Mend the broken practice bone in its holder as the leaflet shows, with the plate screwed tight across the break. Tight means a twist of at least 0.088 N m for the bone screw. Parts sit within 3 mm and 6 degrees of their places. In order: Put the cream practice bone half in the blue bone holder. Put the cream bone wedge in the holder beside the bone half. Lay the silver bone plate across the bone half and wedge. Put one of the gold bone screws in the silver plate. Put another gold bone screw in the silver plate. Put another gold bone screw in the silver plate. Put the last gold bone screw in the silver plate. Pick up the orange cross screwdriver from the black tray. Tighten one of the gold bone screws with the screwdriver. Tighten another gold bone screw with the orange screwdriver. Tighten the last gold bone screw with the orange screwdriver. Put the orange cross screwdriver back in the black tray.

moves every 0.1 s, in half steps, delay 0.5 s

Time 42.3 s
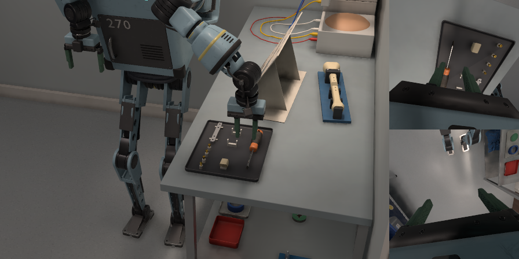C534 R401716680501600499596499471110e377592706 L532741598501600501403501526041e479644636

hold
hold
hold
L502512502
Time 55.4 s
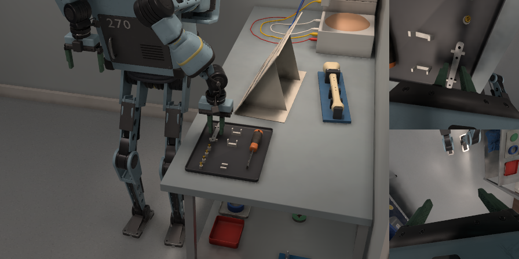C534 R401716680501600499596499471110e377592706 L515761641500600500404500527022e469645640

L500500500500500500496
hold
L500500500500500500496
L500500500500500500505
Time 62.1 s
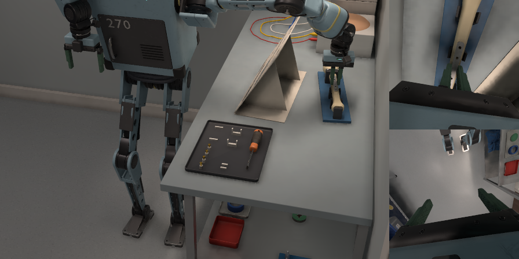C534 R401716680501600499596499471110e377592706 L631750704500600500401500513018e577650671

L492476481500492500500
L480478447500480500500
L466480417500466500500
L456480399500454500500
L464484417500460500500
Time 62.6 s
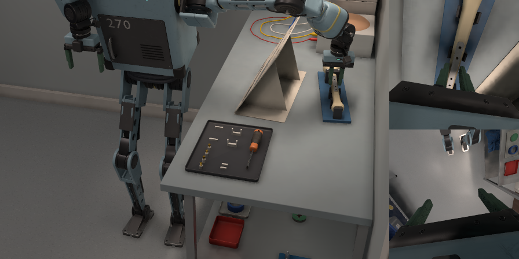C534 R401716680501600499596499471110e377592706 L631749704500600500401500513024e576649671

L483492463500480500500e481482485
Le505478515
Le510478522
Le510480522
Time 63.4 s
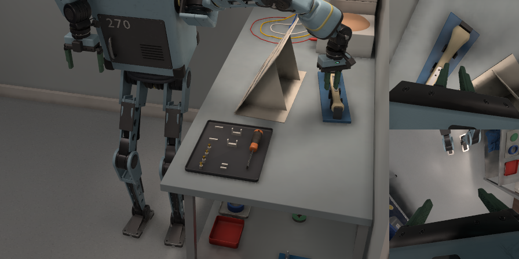C534 R401716680501600499596499471110e377592706 L622743682500600500402500479024e566638661

L437484396500446500500
L433486397500446500500
L430490403500446500500
L423492409500446500500
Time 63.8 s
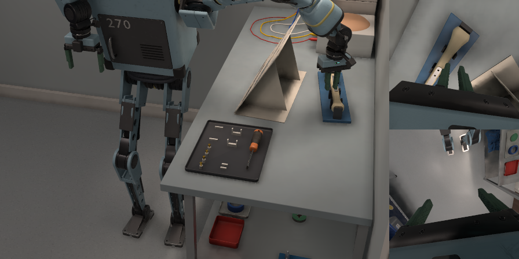C534 R401716681501600499596499471110e377592706 L620742678500600500404500471020e563634660

L418494412500446500500
L411498417500444500500
L406502424500444500500
L400506436498446500500
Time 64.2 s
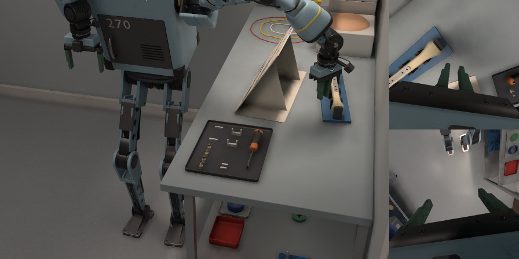C534 R401716680500600499596499471110e377592706 L606738655500600500424500435020e546632646

L396510445498446500500
L391512454500446500500
L386516461500446500500e402504497
L384518469500446500500
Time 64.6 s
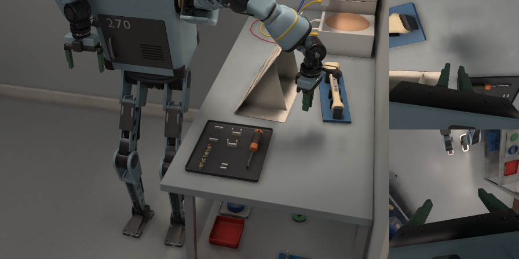C534 R401716680500600499596499471110e377592706 L587737635500600500458501409020e524634636

L384518480500446500500
L381520486500444500500
L384520490498446500500
L384518492498446500500e414506529
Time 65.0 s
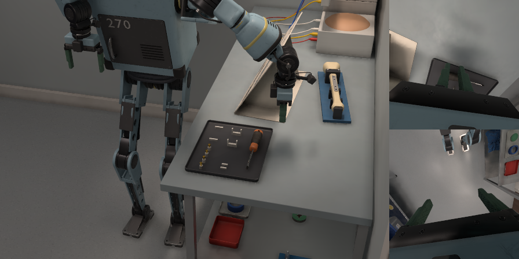C534 R401716680500600499596499471110e377592706 L563740624500600500498500400020e501636634

L385516494500446500500e417506534
L397514495500452500500e437498533
L418510496500462500500e470482524
L447510498500474502500e492484512
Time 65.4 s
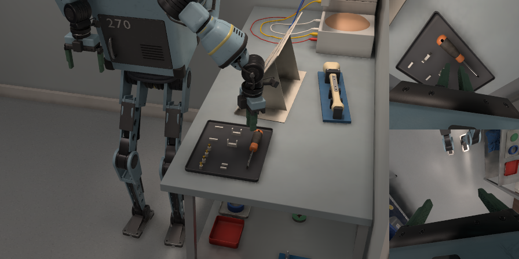C534 R401716680500600499596499471110e377592706 L537744619500600500539500408020e479638637

L477516498e500498500
L498514498
L502506500500500500500
hold
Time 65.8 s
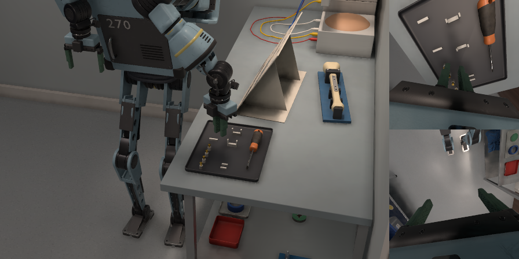C534 R401716680501600499596499471110e377592706 L513747618501600500570500429020e465636644

hold
L500504500
L500518500
L500532500
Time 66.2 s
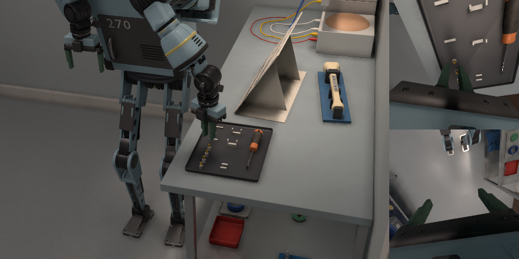C534 R401716680501600499596499471110e377592706 L509750618500600500576501435020e465637644

L500532500
L500524500
L500516500
L500512502
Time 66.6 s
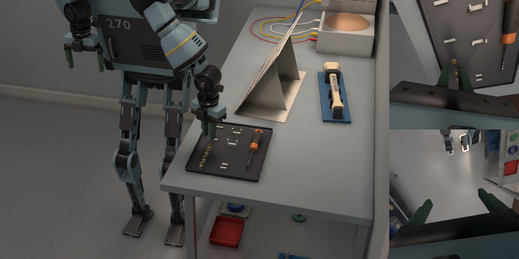C534 R401716681501600499596499471110e377592706 L509751618500600500576500435020e465638643

L500506500
L500504500
L500502500
L500500500500500500480
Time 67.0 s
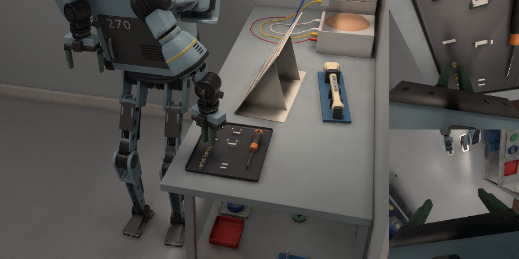C534 R401716680501600499596499471110e377592706 L508757618500600500576500435020e466642641

hold
hold
hold
hold
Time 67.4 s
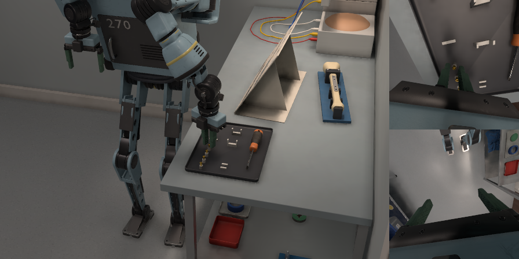C534 R401716680501600499596499471110e377592706 L509758618500600500576500435020e467643641

hold
hold
hold
L500496500
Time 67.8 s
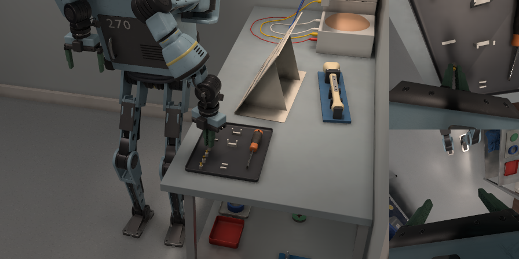C534 R401716680501600499596499471110e377593706 L509758618500600500576500435007e467643641

L500488500
L500476500
L506466499500498500500
L532460498500488500500
L562456496500476500500
L587452495500464500500e554474483
L603446494500454500500
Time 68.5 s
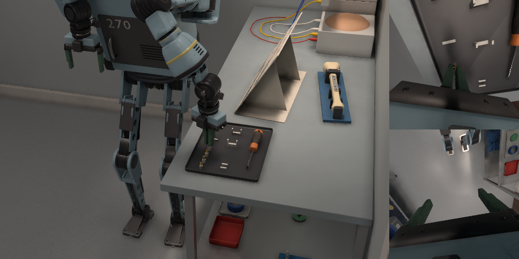C534 R401716680501600499596499471110e377593706 L509755618500600500576500435007e466641642

L609444497500452500500
L610448501500452500500
L611452505500452498500
L614456509500450498500e573494486
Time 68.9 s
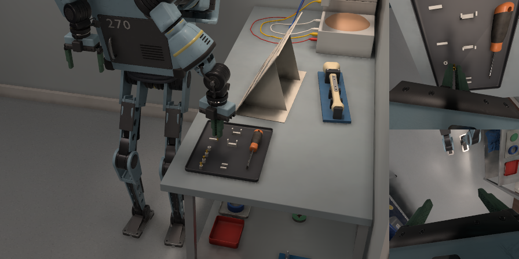C534 R401716680501600499596499471110e377593706 L521746617500600500586500449007e472635641

L615462514500450500500e583494488
L616466520500452500500
L616474531500452498500
L611478538500452498500
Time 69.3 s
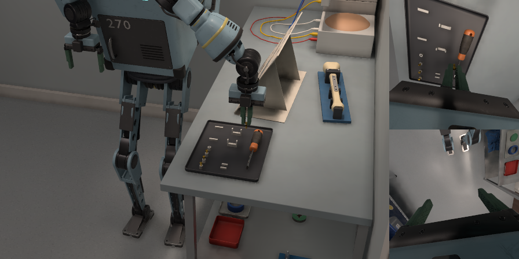C534 R401716680501600499596499471110e377593706 L545734617500600500599500484007e487633637

L607486549500452500500
L605494559500452500500
L601502570500452498500e592514513
L592506578500452498500
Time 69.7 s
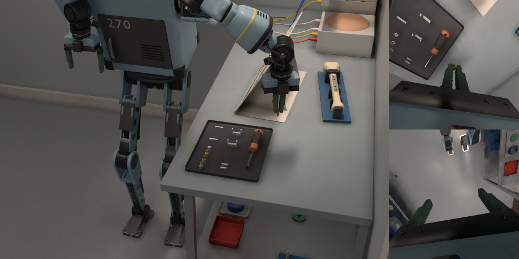C534 R401716680501600499596499471110e377592706 L571726622500600500598500522007e505633634

L582510586498452498500
L575514593500452498500
L568518599500450500500
L563522602500450500500
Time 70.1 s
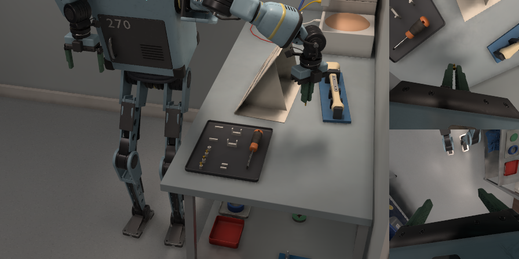C534 R401716680501600499596499471110e377592706 L595725635500600500583500556007e525637636

L555522607500452500500
L550522609500452498500e572520543
L544524610500452498500e568518548
L540524612500452500500
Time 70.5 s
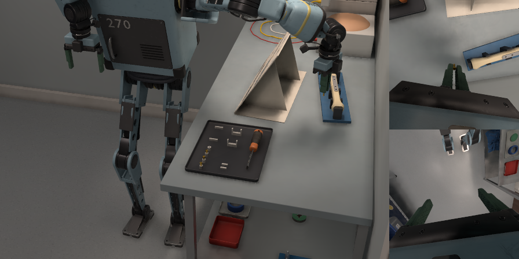C534 R401716680501600499596499471110e377592706 L612728656500600500556500583007e543641641

L536524613502452500500
L534524614502452498500
L528524605500452498500
L523520595500454500500
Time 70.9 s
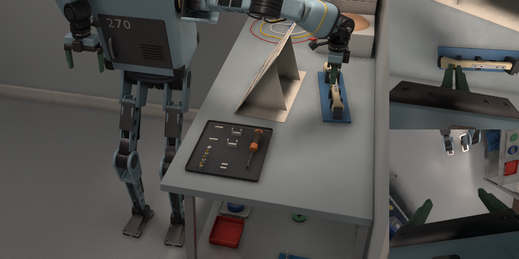C534 R401716680501600499596499471110e377592706 L623733680500600500521500598007e559646650

L516514572500460500500
L511510549500470500500
L507504523502484498500
hold
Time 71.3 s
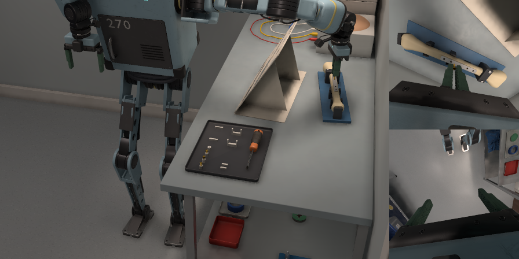C534 R401716680501600499596499471110e377592706 L630738705500600500484500599007e572653663

L498500498500500500500
hold
L500502500
L502504500
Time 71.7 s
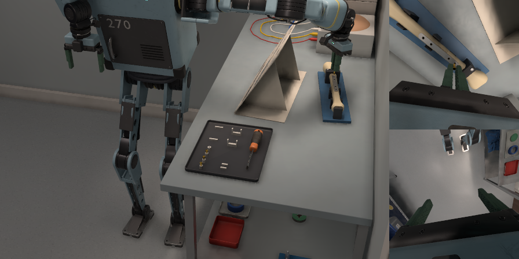C534 R401716681501600499596499471110e377592706 L633741716500600500462500592007e577657671

L502508500
L500510498
L500512498
L500510500
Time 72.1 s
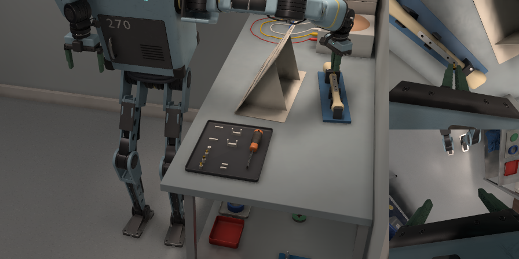C534 R401716680501600499596499471110e377592706 L633741716500600500462500592007e577657671

L500508500
L500508500
L500506500
L500506500
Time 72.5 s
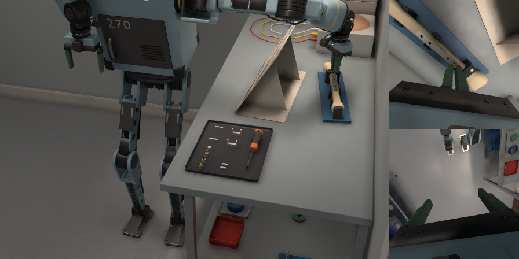C534 R401716680501600499596499471110e377592706 L633743716500600500462500592007e578657671

L500508500
hold
hold
hold
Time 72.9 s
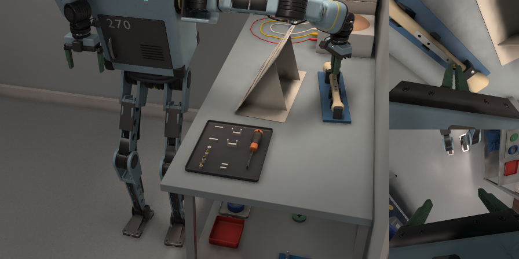C534 R401716680501600499596499471110e377592706 L633745716500600500462500592007e578658672

L500504500
L500508500
L500508500
L500506500500508500500
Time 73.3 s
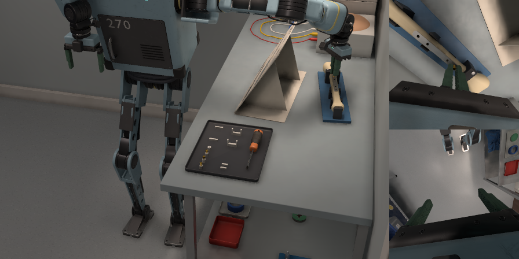C534 R401716680501600499596499471110e377592706 L633746716500600500462500592007e578658672

L500504498500548500500
L500502498500590502500
L500502498498608502500
L500502498498614502500
L500502498500614500500
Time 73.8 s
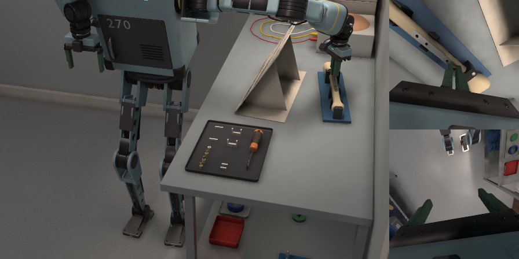C534 R401716681501600499596499471110e377592706 L633747716500600500462500593008e579658673

L500502498500612500500
L500502498500614502500
L500502498500614502500
L500502498500614500500
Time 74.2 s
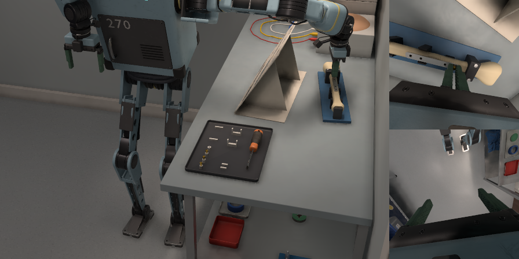C534 R401716681501600499596499471110e377592706 L633747716500600500529500596007e579658673

L500502498500612500500
L500500498500612502500
L500500500500614502500
L500500500500614500500
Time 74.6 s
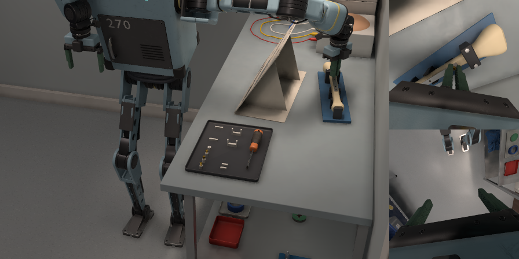C534 R401716681501600499596499471110e377592706 L633747716500600500592500540007e579657674

L500500500500612500500
L500500500500612502500
L500500500500614502500
L500500498500614500500
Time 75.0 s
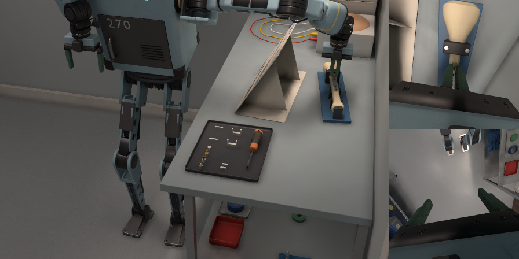C534 R401716681501600499596499471110e377592706 L633747716500600500590500456007e579656674

L502500498500614500500
L502500498500612502500
L502500500500612500500
L502500500498612500500
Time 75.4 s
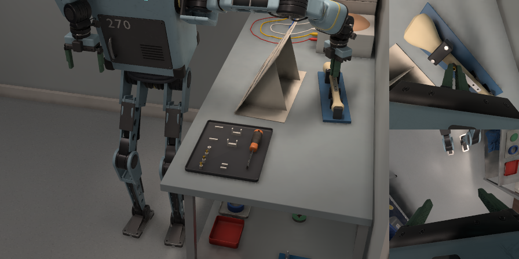C534 R401716681501600499596499471110e377592706 L633747716500600500524500403007e579655675

L502500498500612500500
L502500498500614500500
L502500498500614500500
L502500498500612500500
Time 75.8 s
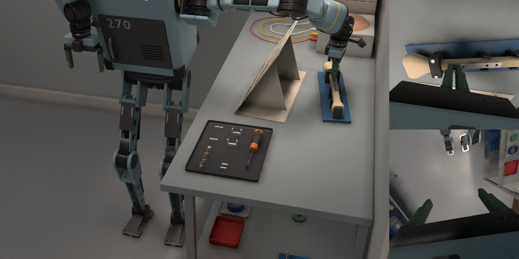C534 R401716681501600499596499471110e377592706 L633747716500600500441500419007e579654675

L502500498500606500500
L502500498500566500500
hold
hold
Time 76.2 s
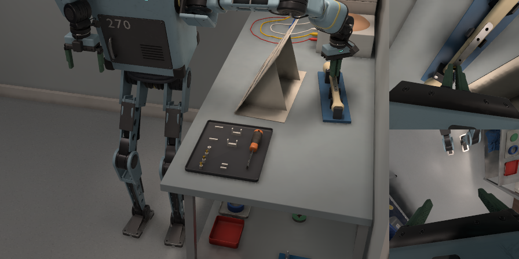C534 R401716681501600499596499471110e377592706 L633748716500600500400500493007e580653676

hold
L502500498500500500510
L502500498500500500505
L500500500
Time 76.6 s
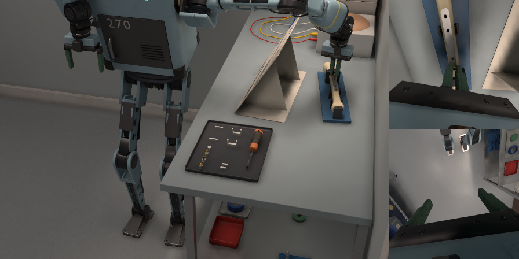C534 R401716681501600499596499471110e377592706 L633748716500600500414500552007e580653676

hold
L498494500
L500482500
L496474478500492500500
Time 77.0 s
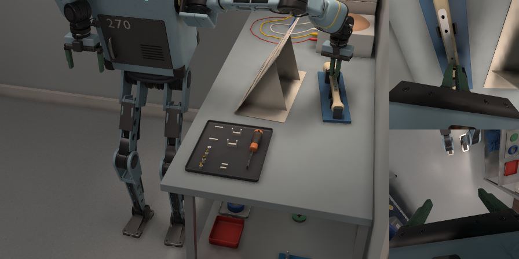C534 R401716681501600499596499471110e377592706 L633748716500600500415500552018e580653676

L491476441500480500500
L484480407500466500500
L476480388500454500500
L478482408500460500500e461468457
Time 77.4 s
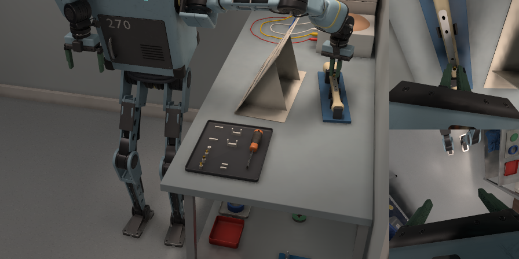C534 R401716681501600499596499471110e377592706 L633747716500600500415500552012e579652676

L488490458e486474491
Le503478514
Le508480521
Le508484519
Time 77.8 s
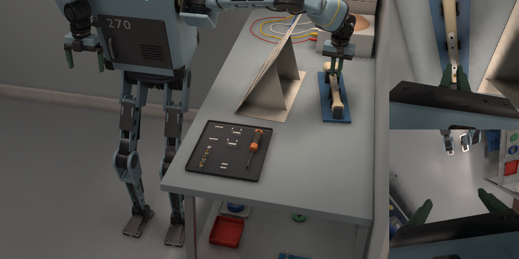C534 R401716681501600499596499471110e377592706 L631741701500600500406500535012e572645665

Le508482521
L493496477500488500507
L476488429500466500500
L461480395500452498500
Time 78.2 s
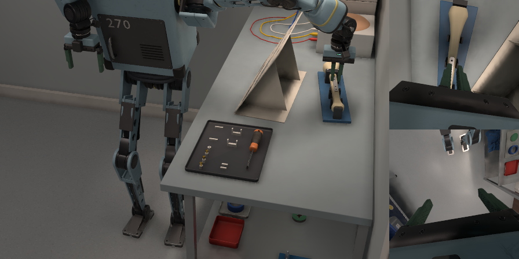C534 R401716681501600499596499471110e377593706 L628740693500600500402500522012e571640666

L450478388500448500500
L442480391500448500500
L435484394500448500500
L427486398500446500500
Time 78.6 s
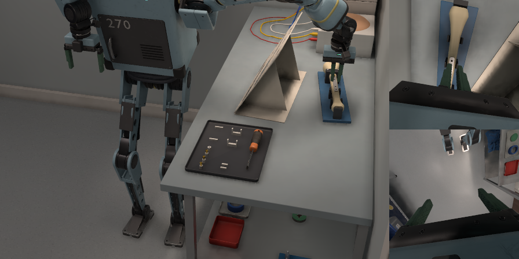C534 R401716681501600499596499471110e377592706 L627739688500600500401500514019e568636665

L420486403500446500500
L413488411498446500500
L409492418498446500500
L402496423500446500500
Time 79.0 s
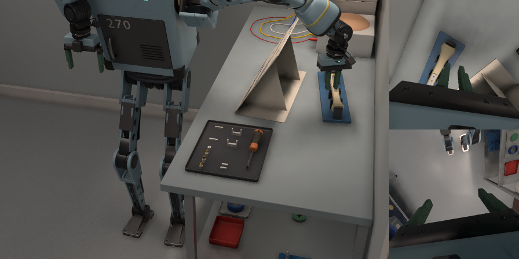C534 R401716680500600499596499471110e377592706 L616734664501600500403501475019e552633650

L395498433500446500500e397496475
L390500438500446500500
L390504446500446500500
L387510453500446500500
